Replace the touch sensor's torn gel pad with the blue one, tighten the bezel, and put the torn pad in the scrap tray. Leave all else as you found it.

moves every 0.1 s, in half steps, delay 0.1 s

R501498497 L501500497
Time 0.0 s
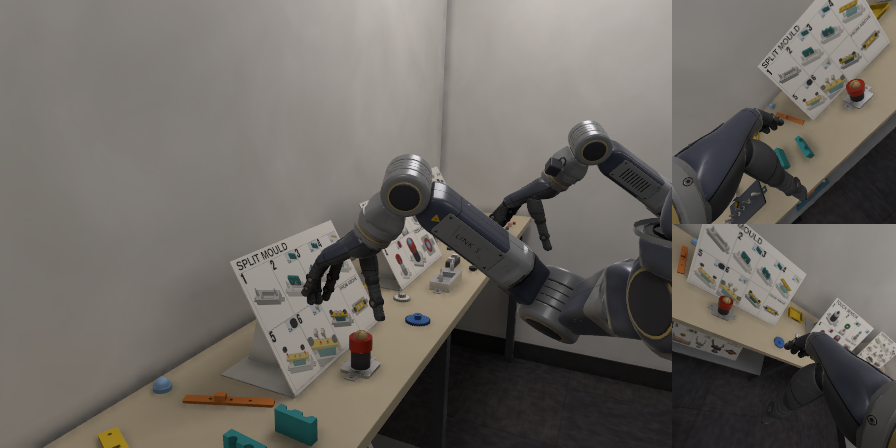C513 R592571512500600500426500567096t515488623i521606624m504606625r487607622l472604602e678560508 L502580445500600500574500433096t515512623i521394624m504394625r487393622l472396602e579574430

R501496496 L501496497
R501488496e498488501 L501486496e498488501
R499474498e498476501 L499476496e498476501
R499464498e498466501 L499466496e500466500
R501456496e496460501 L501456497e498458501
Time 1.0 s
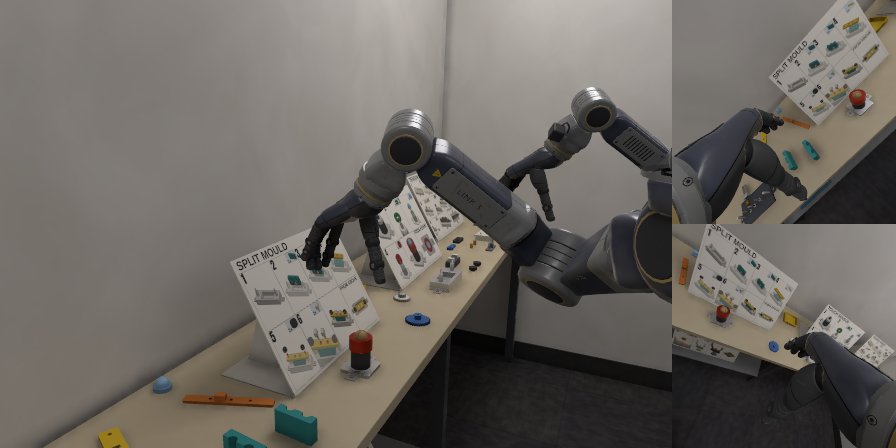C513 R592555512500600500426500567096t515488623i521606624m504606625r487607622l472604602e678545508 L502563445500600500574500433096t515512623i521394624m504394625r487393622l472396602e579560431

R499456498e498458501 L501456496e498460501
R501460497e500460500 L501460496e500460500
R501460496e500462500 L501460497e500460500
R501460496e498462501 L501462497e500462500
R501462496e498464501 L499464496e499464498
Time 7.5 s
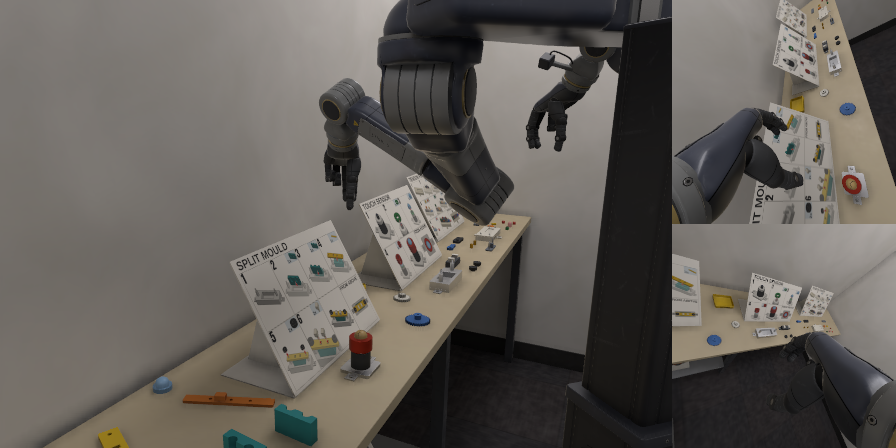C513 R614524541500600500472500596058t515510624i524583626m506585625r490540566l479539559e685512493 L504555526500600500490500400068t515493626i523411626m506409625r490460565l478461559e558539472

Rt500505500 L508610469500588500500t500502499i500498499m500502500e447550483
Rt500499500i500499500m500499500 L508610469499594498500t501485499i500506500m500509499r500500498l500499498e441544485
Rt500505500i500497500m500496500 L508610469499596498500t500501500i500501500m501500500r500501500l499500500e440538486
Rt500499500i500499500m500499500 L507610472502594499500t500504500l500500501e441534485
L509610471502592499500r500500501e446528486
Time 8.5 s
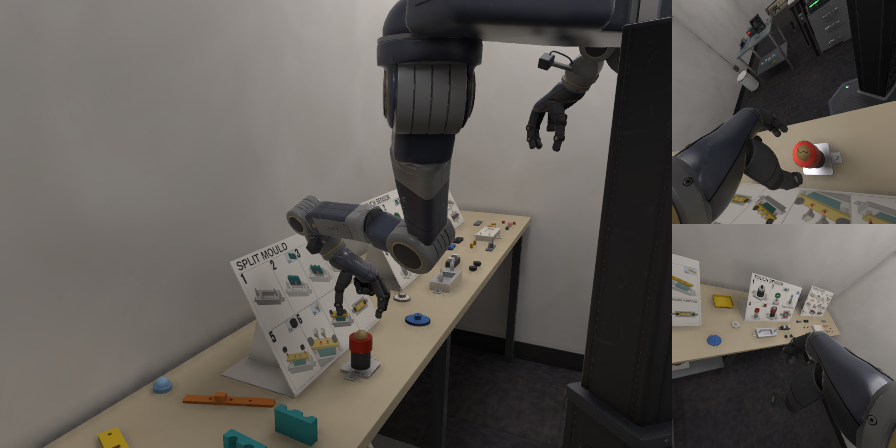C513 R614524541500600500472500596052t515513624i524580626m506580625r490540566l479539559e685513492 L509614511500600500402500519068t515495625i523412625m507412625r490460566l479461560e531558463

L500514494500514500500
hold
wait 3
R499498496 L499498498
R498498494
hold
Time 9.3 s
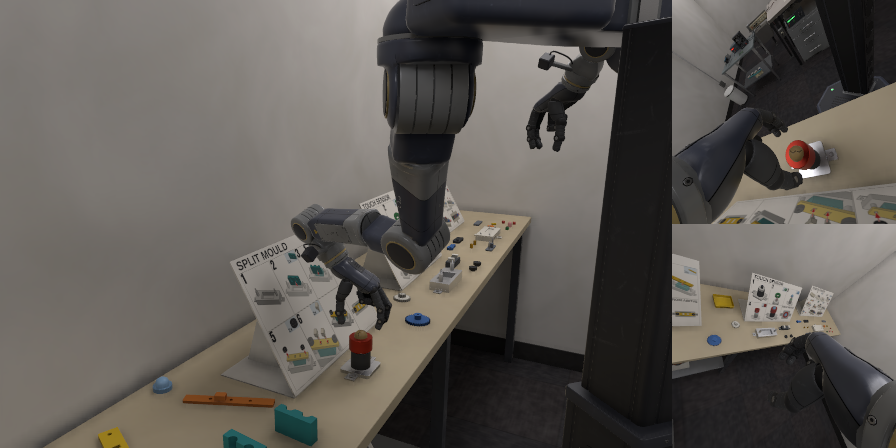C513 R614524541500600500472500596052t515513624i524580626m506580625r490540566l479539559e685512492 L509616511500600500403500525068t515495625i523412625m507412625r490460566l479461560e530558463

L499498496
hold
R499498496
hold
Le489506493
Le480512486
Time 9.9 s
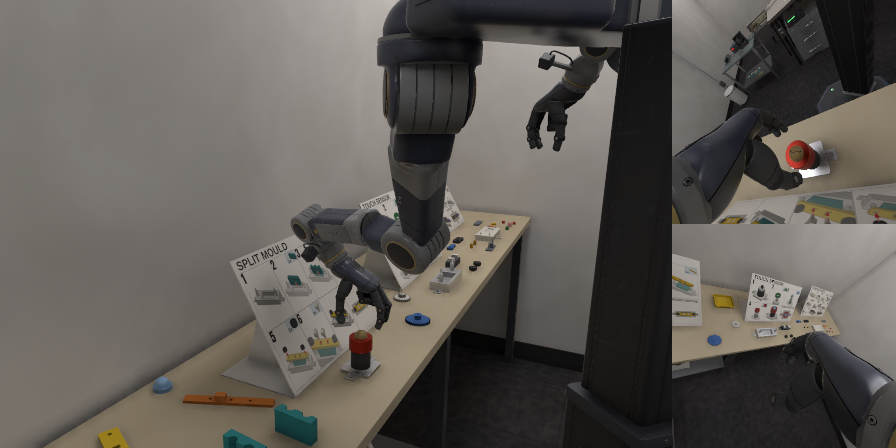C513 R614524541500600500472500596052t515513624i524580626m506580625r490540566l479539559e685512492 L509616511500600500403500525068t515495625i523412625m507412625r490460566l479461560e529559462

Le477512483
Le476510485
Le476510485
Le476508485
hold
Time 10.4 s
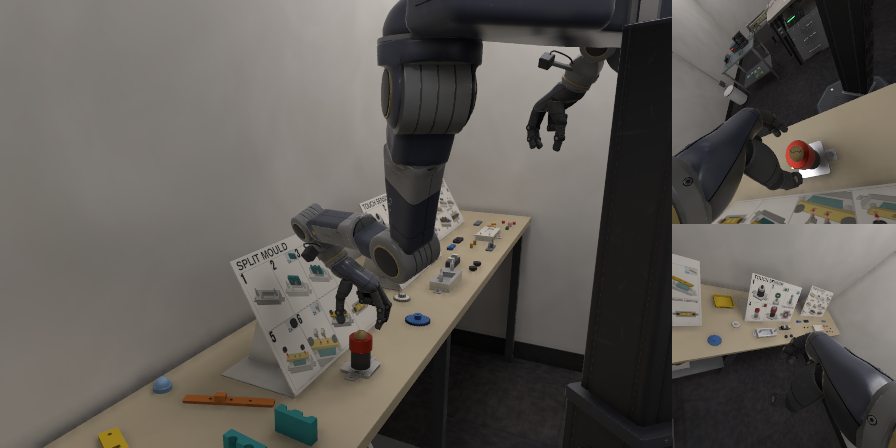C513 R614524541500600500472500596052t515513624i524580626m506580625r490540566l479539559e685512493 L509616511500600500403500525068t515495625i523412625m507412625r490460566l479461560e523562458

hold
hold
L501512496500526500500
L502528495500550500500
L501536497500562500500
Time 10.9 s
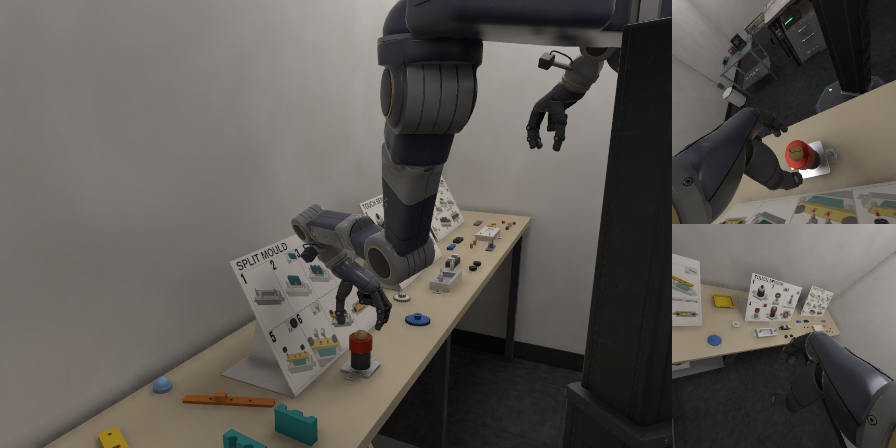C513 R614524540500600500472500596052t515513624i524580626m506580625r490540566l479539559e685512492 L510618510500600500407500538068t515495625i523412625m507412625r490460566l479461560e521560460

L499538498500564500500
L499532498502548499500
L499522496502526499500
L499510496501512502500
hold
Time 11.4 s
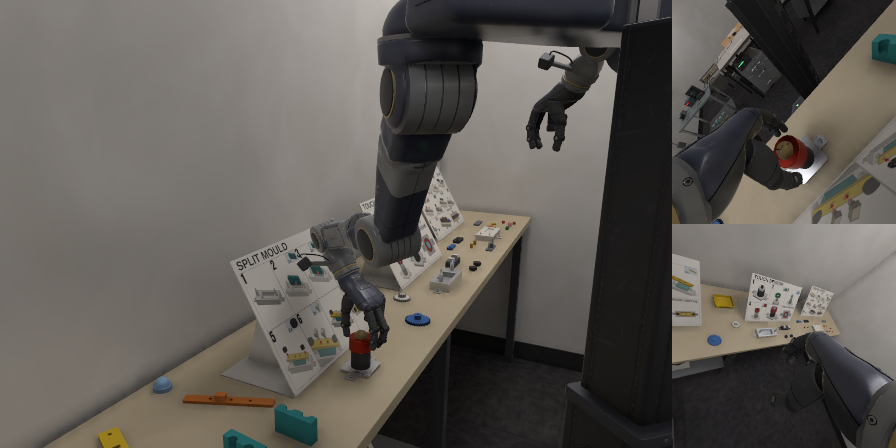C513 R614524541500600500472500596052t515513624i524580626m506580625r490540566l479539559e685512492 L510626511500600500430500571068t515495625i523412625m507412625r490460566l479461560e518557464

hold
hold
Lt500497500i500505500m500504500
Lt500496500m500505500
Li500505500m500505500
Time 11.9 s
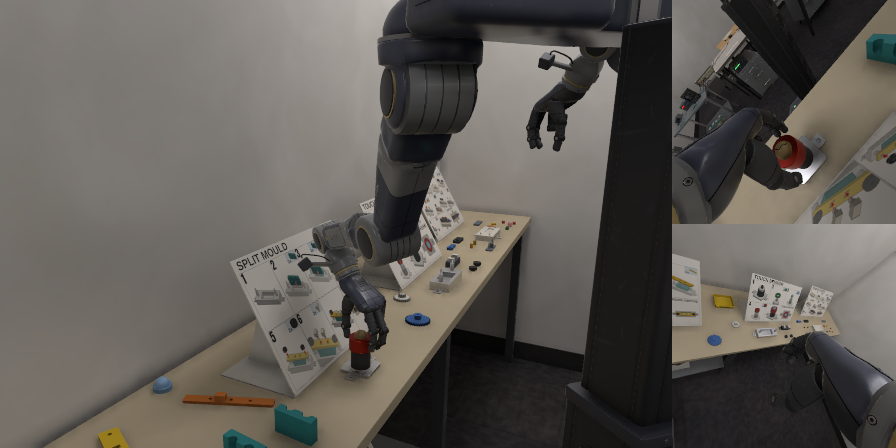C513 R614524541500600500472500596052t515513624i524580626m506580625r490540566l479539559e685512492 L510627510499600500431500573064t515494625i523415625m507414625r490460566l479461560e518557464

Lt500497500i500505500m500505500
Lt500497500i500505500m500505500
Lt499496500i500505500m500505500
Li500505500m500505500
Lt500496500i500505500m500505500
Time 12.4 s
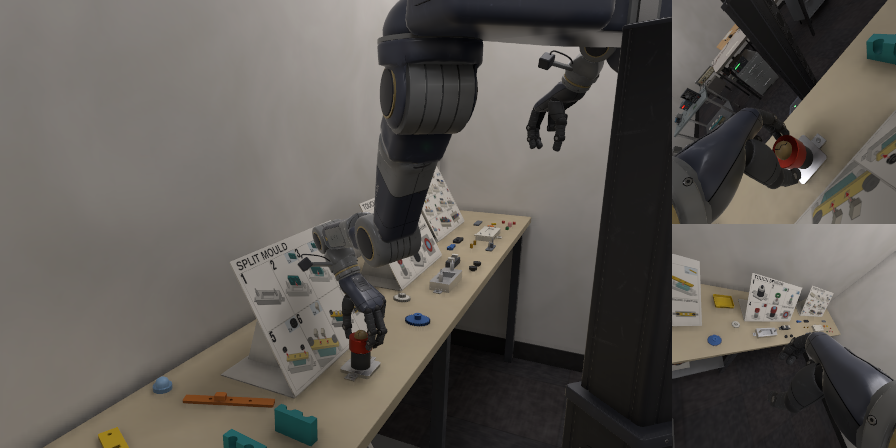C513 R614524541500600500472500596052t515513624i524580626m506580625r490540566l479539559e685512492 L510627510499600500431500573050t515488625i524423625m507422625r490460566l479461560e518557464

Lt500496500i500499500m500502500
Lt500500499i500499500m500499500
Lt501486498i499507499m500507498r500500499l500500499
Lt502472494i499516497m499515495r500500497l500500497
L499498496502498499500t503461489i498521495m499521493l501500497
L498498494502486499500r500500497
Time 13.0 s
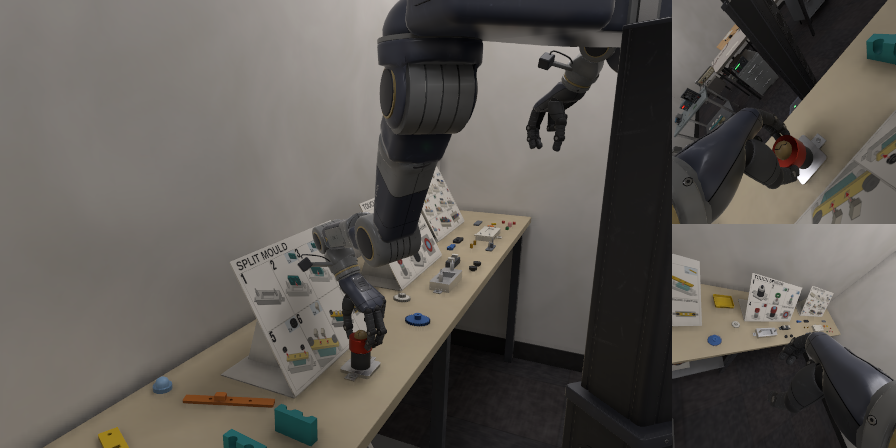C513 R614524541500600500472500596052t515513624i524580626m506580625r490540566l479539559e685512492 L510627510500600500431500573045t515484624i524425625m506424625r490460564l479461558e518557464

L495498493500472500500t504461488i498521495m499521493r500500497l501499497
L495498493500454500500
L497498492500438500500m500521493r500500497l500500498
L501498496500416500500t507460487r500500497l500500498
L502498499499398498500
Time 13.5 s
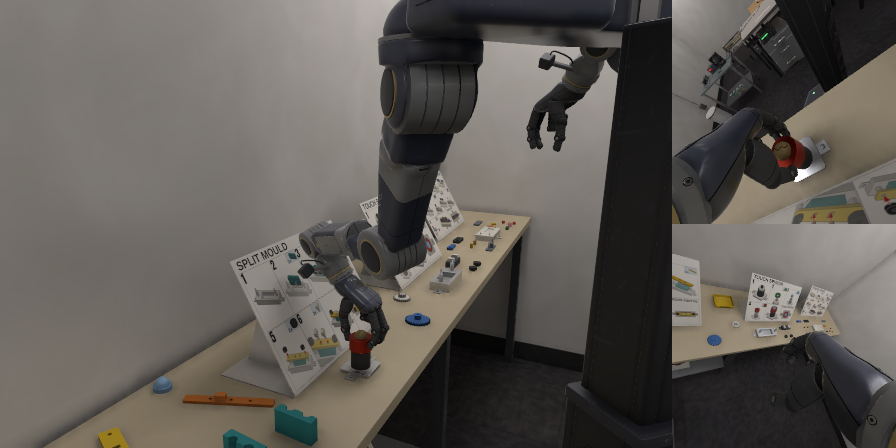C513 R614524541500600500472500596052t515513624i524580626m506580625r490540566l479539559e685512492 L510627510499600500405499531044t512484624i524426625m506425625r490460560l479460554e521562457

L500498500501392497500r500499497l500499498
L499500498502390499500
L499500498500390500500
L499500498500390500500t506461488r499499499l500499499
L499500496500396500500
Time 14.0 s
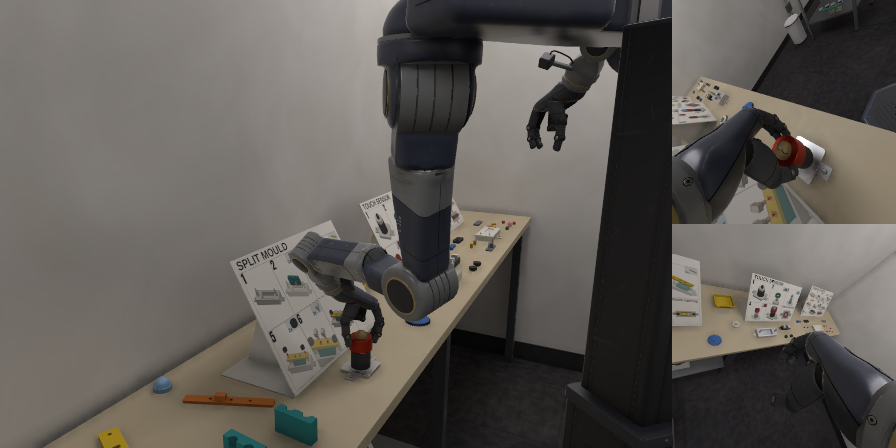C513 R614524541500600500472500596052t515513624i524580626m506580625r490540566l479539559e685512492 L510627511500600500418499443044t514484624i525425625m507424625r490459557l479459552e529570440

L499500496500402500500
L496500495502410499500i497521495r500498499
L498500494502422499500
L498500494500428500500
L499500496500430500500
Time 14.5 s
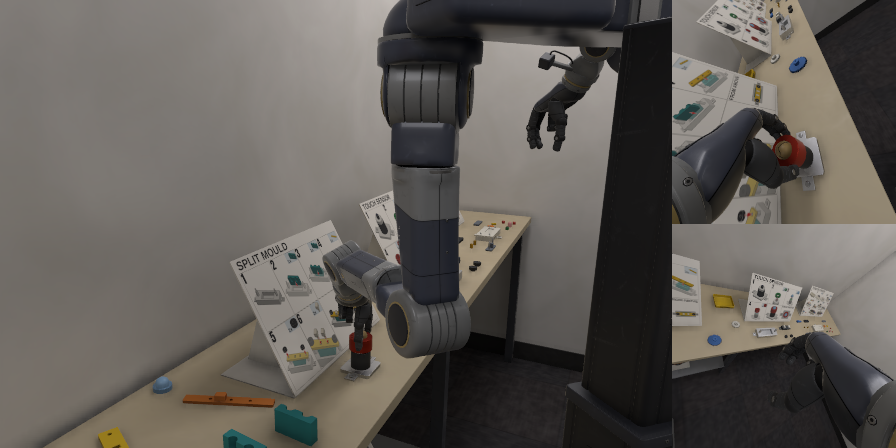C513 R614524541500600500472500596052t515513624i524580626m506580625r490540566l479539559e685512493 L510626511500600499487499401044t515484624i524425626m507424625r490457556l478458551e527572413

L501500496501430502500
L501500496501432502500
L501500496500428500500
L501500496500422500500
L501500496500416500500
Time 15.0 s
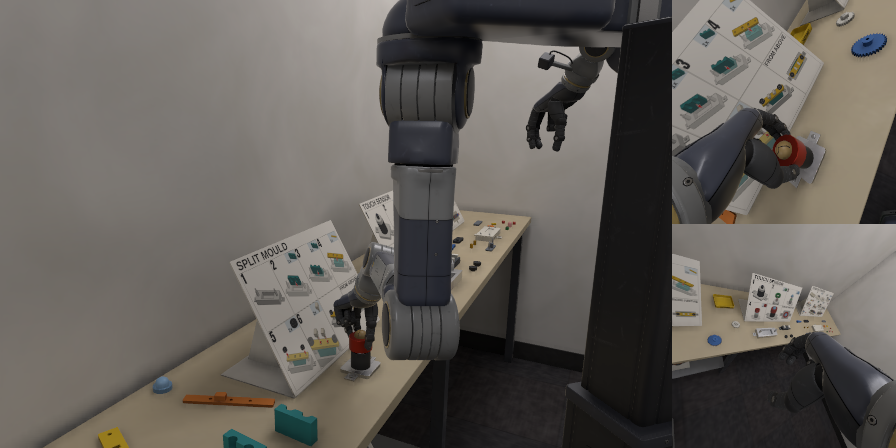C513 R614524541500600500472500596052t515513624i524580626m506580625r490540566l479539559e685512493 L510626511501600500551499414044t516484624i524425626m507424625r490457556l478458551e523572408

L501500496500408500500
L501500496500398500500
L501500496498392501500
L501500497498390501500e558484607
L501500497498390501500
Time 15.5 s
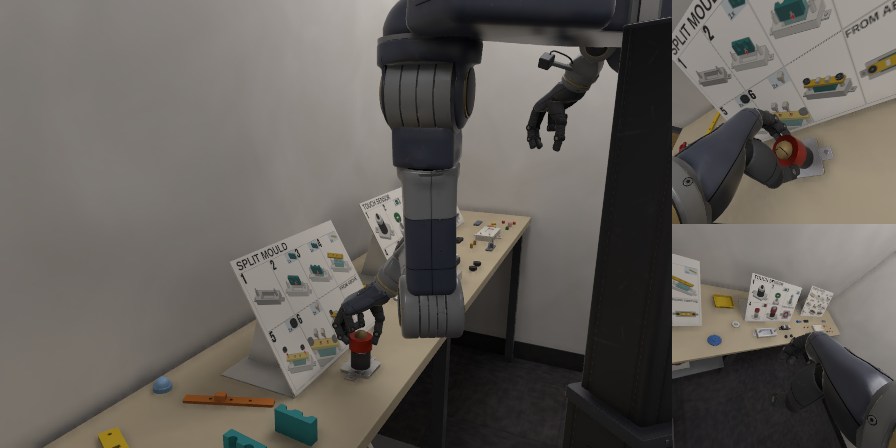C513 R614524541500600500472500596052t515513624i524580626m506580625r490540566l479539559e685512493 L509626511500600501600500499044t516484624i524425626m507425625r490457556l478458551e533571431

L501500497498390501500
L501500497497390499500
L501500497499394498500
L501498497500428500500
L501498497498472501500
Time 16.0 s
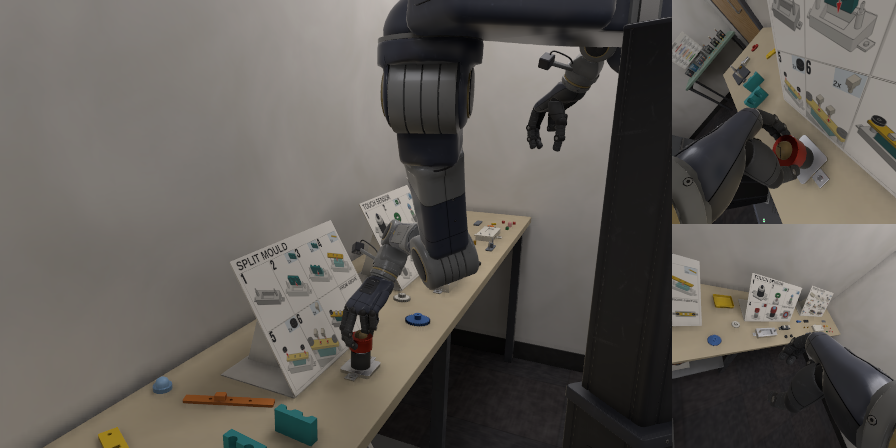C513 R614524541500600500472500596052t515513624i524580626m506580625r490540566l479539559e685512493 L509626510500600501564500577044t516484624i524425626m506425625r490457556l478458551e540562454

L501500497499494498500
hold
Lt503466491i497519495m499518494
Lt501485498i499508499m500508498
Lt499500500i500499500m500499500
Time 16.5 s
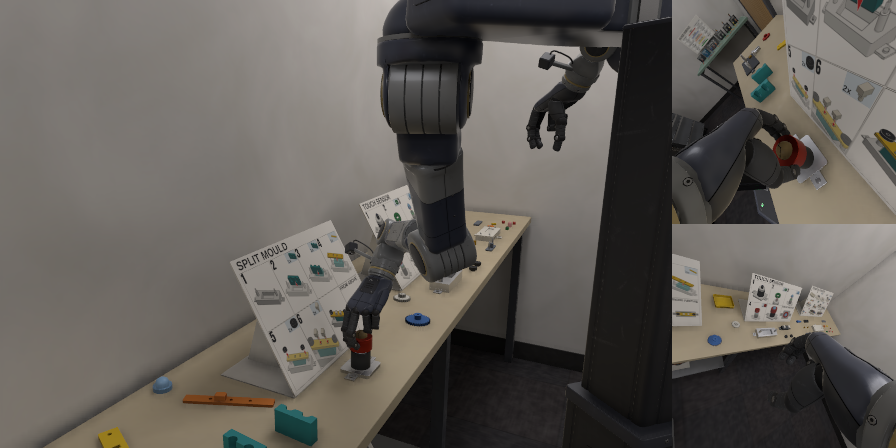C513 R614524540500600500472500596052t515513624i524580626m506580625r490540566l479539559e685512492 L509626510500600500559500581044t516484625i524425626m506425625r490457556l478458551e540560457

Lt500502500i500498500m500498500
Lt500503500i500497500m500497500
Lt500504500i500497500m500497500
Lt499507500i500492500m500492500r500502504l500501501
Lt499504500m500494500l500502505
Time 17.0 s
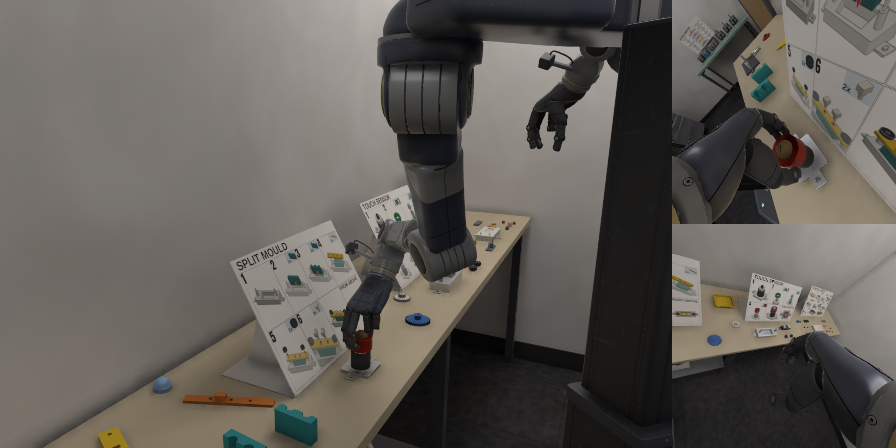C513 R614524541500600500472500596052t515513624i524580626m506580625r490540566l479539559e685512493 L510626511500600500559500581056t516490625i524419626m506419625r490458557l478459551e540560457

Lt499501500i499497500m500497500r500502507l500501504
Ll500501503
L499498498500504500500r500500504l500500502
L497498497500536500500r500500502
L497500497500578500500r500500502l501500502
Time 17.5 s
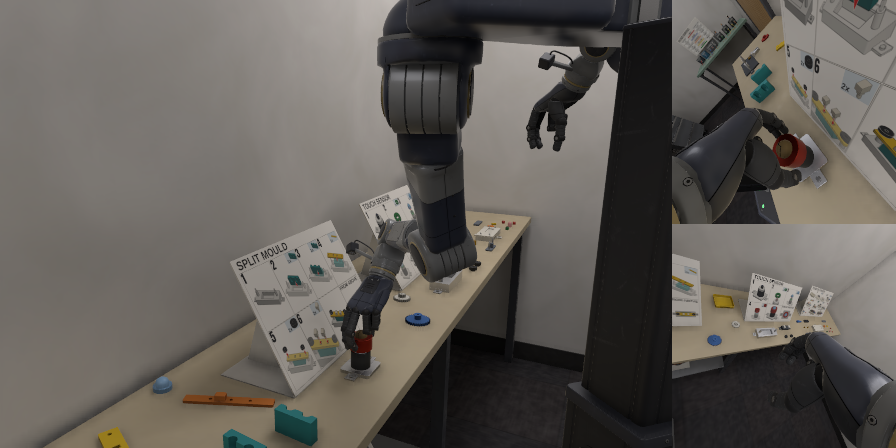C513 R614524541500600500472500596052t515513624i524580626m506580625r490540566l479539559e685512493 L510626511500600500563500578060t515491625i523416626m506416625r490459564l478460556e540560457

L499500496500602500500t500499500
L501498496500608500500r500500501l501500502
L501500496500608500500r500500501
L499500498502608499500
L499500498502608499500l500501501
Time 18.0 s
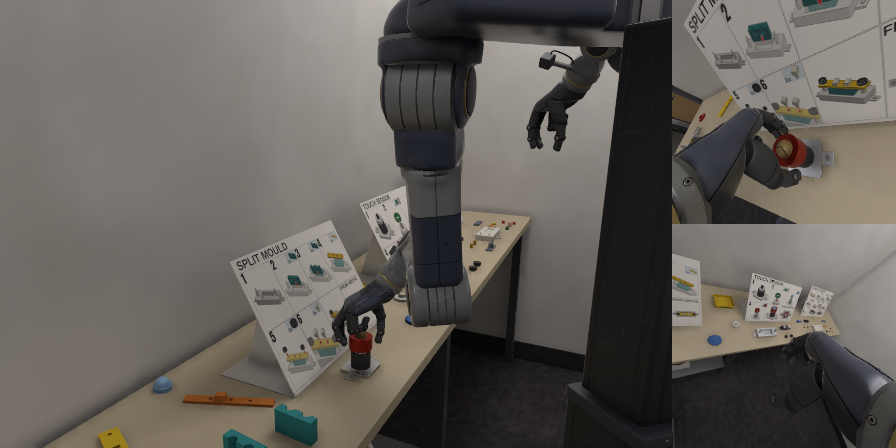C513 R614524540500600500472500596052t515513624i524580626m506580625r490540566l479539559e685512493 L510626510500600500600500493059t515490625i523416626m506416625r490460566l479460559e534571432

L499500498500606500500
L497500499500600500500
L497500499502592499500
L497500497502584499500
L497500497502576499500
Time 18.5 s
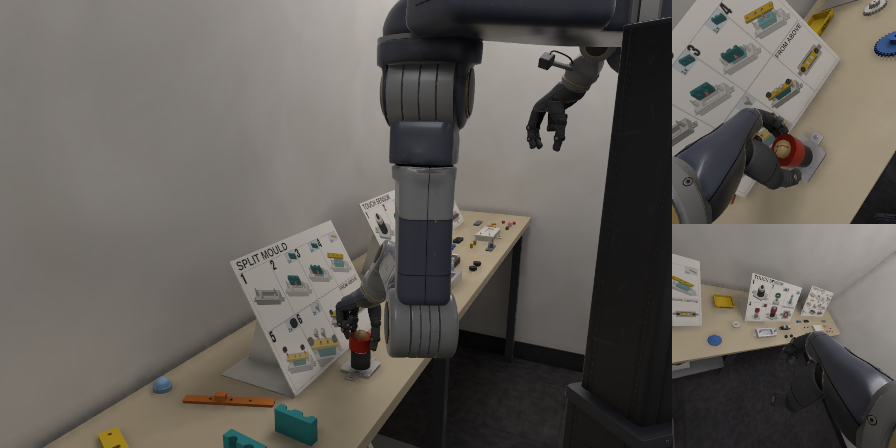C513 R614524541500600500472500596052t515513624i524580626m506580625r490540566l479539559e685512493 L510626510500600499546499411059t515490625i523416626m506416625r490460566l479461560e524572408

L496500499502570499500
L496500499500568500500
L497500497500568500500
L497498499500570500500
L499500498500572500500
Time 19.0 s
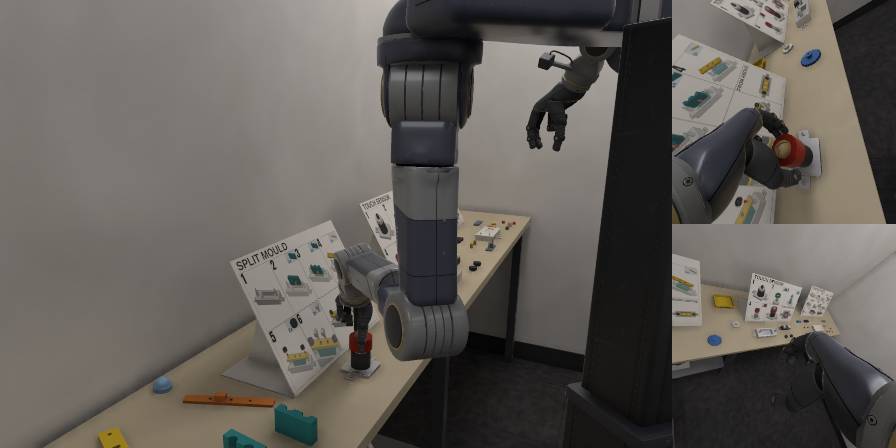C513 R614524541500600500472500596052t515513624i524580626m506580625r490540566l479539559e685512493 L509626510499600499483499401059t515490625i523416626m506416625r490460566l479461560e526572412

L499500498499580498500e531502585
L499500498499588498500
L504498501501596497500
L499498498500602500500
L499498496501608502500
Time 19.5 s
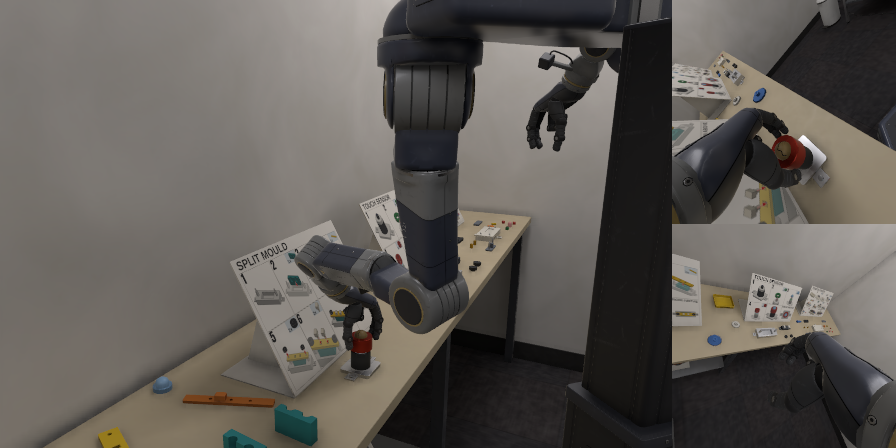C513 R614524541500600500472500596052t515513624i524580626m506580625r490540566l479539559e685513493 L510626511500600500421501439059t515490625i523416626m506416625r490460566l479461560e531571433

L497498497501610502500
L497498497498610501500
L497498497496608501500
L496498495499608503500e471456568
L496500495501606502500
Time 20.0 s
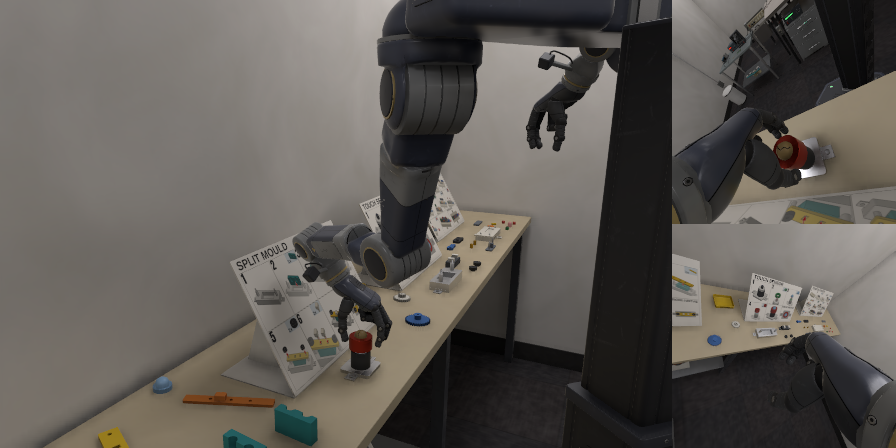C513 R614524541500600500472500596052t515513624i524580626m506580625r490540566l479539559e685512493 L510626511500600500411500545059t515490625i523416626m506416625r490460566l479461560e520560460

L499498496500576500500
L497498497498532501500
hold
hold
Lm500502500
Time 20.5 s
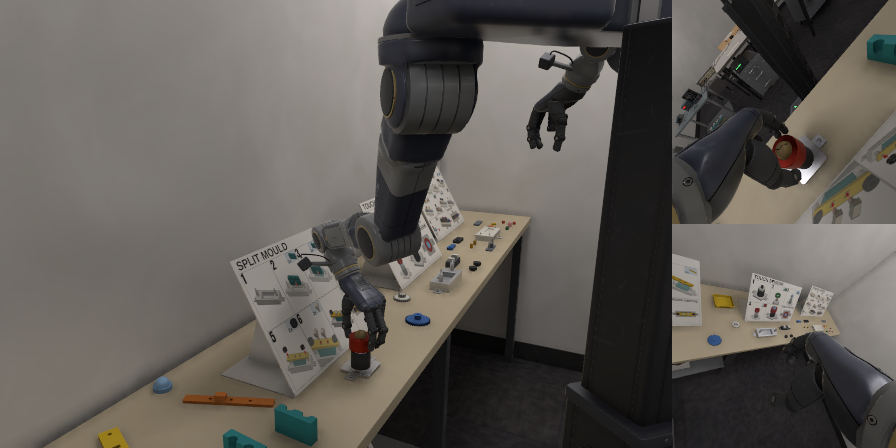C513 R614524541500600500472500596052t515513624i524580626m506580625r490540566l479539559e685512492 L510626510500600500431500572059t515490625i523416626m506416625r490460566l479461560e518556465

Lt500496500i500504500m500505500
Lm500505500
Lt499496500i500504500m500505500
Lt499496500i500505500m500505500
Lt500496500i500505500m500505500
